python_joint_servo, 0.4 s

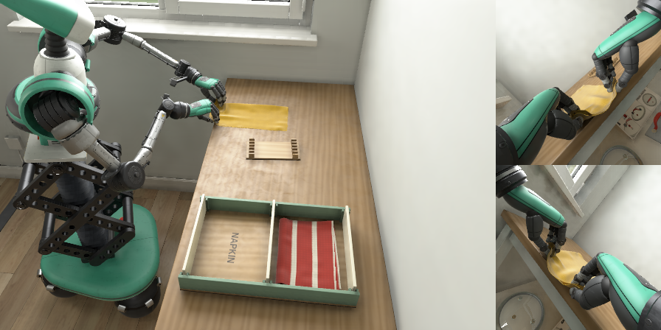R joints 35 10 -59 100 -30 -61 60, 547 86 21, 54 11 -84, 82 16 55, 0, tips 16 33 123, 21 48 125, 4 47 125, -13 47 122, -27 49 110. L joints 78 64 -96 94 9 13 64, 585 185 20, 38 -40 -83, -58 60 -55, 0, tips 14 -47 120, 17 -58 125, 3 -57 125, -13 -52 122, -28 -54 109. Torso joints 213. Base. Camera 341 -1290 975, 19 73 -66, 97 -24 0
right.servo_j([0.611, 0.178, -1.025, 1.751, -0.515, -1.060, 1.049])
right.gripper.move(0.000)
right.move_thumb(0.016, 0.033, 0.123)
right.move_index(0.021, 0.048, 0.125)
right.move_middle(0.004, 0.047, 0.125)
right.move_ring(-0.013, 0.047, 0.122)
right.move_little(-0.027, 0.049, 0.110)
left.servo_j([1.353, 1.124, -1.678, 1.646, 0.163, 0.225, 1.111])
left.gripper.move(0.000)
left.move_thumb(0.014, -0.047, 0.120)
left.move_index(0.017, -0.058, 0.125)
left.move_middle(0.003, -0.057, 0.125)
left.move_ring(-0.013, -0.052, 0.122)
left.move_little(-0.028, -0.054, 0.109)
torso.move(0.213)
base.move(0.000, 0.000, 0.000)

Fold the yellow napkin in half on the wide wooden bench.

right.servo_j([0.614, 0.180, -1.019, 1.764, -0.500, -1.071, 1.036])
right.move_thumb(0.020, 0.073, 0.104)
right.move_index(0.019, 0.027, 0.114)
right.move_middle(0.005, 0.036, 0.119)
left.servo_j([1.390, 1.129, -1.709, 1.657, 0.151, 0.218, 1.136])
left.move_thumb(0.020, -0.074, 0.104)
left.move_index(0.019, -0.036, 0.115)
left.move_middle(0.005, -0.046, 0.120)
